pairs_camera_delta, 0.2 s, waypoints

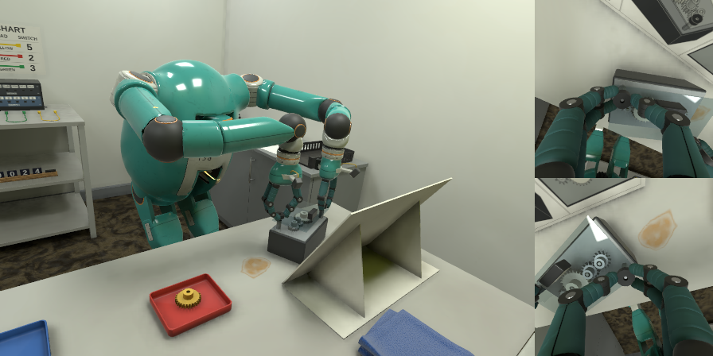R 37 95 878, -10 93 35, -92 5 -39, 15, tips 0 -16 145, 12 15 146, -12 17 146. L 166 77 961, -10 93 36, -39 29 -87, 15, tips 0 17 145, 12 -15 146, -12 -16 146. Base. Camera 519, 9 -93 -35

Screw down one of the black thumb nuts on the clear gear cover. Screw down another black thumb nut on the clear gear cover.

R: position x=-1 y=-2 z=+2 rotation rx=-2.6 ry=+26.5 rz=+10.1 grip=-15 thumb thumb_x=+0 thumb_y=+12 thumb_z=-5 index index_x=+0 index_y=-9 index_z=-3 middle middle_x=+0 middle_y=-12 middle_z=-4 | L: position x=-3 y=-2 z=+1 rotation rx=-3.1 ry=+26.9 rz=+10.3 grip=-14 thumb thumb_x=+0 thumb_y=-13 thumb_z=-5 index index_x=+0 index_y=+8 index_z=-3 middle middle_x=+0 middle_y=+11 middle_z=-4 | base forward=+0 left=+0 turn_left=+0.0
